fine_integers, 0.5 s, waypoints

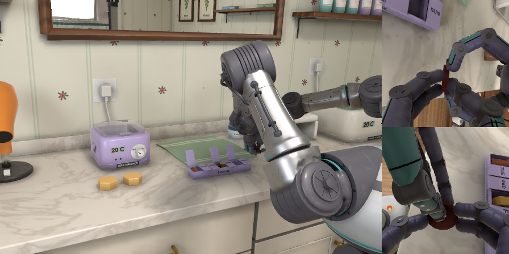R 410 -21 898, -5 74 -67, 97 19 13, 20, tips 0 -19 84, 8 12 85, -8 13 86. L 402 -15 906, 42 -58 -70, 4 -75 66, 1, tips 0 6 96, 8 -6 97, -8 -6 97. Camera -358 587 1224, 86 -44 -27, -45 -89 3
41014,-2104,89780,-15125,-19445,-8153,1966,0,-1874,8441,760,1186,8522,-760,1257,8573,40204,-1530,90585,23881,2468,5029,56,0,579,9598,760,-606,9684,-760,-606,9728

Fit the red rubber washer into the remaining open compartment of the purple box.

41100,-2969,90502,-15125,-19445,-8153,2774,0,-2260,8437,760,1782,8562,-760,1861,8580,40212,-1525,90580,23880,2470,5029,0,0,-826,8822,760,394,9184,-760,698,9123
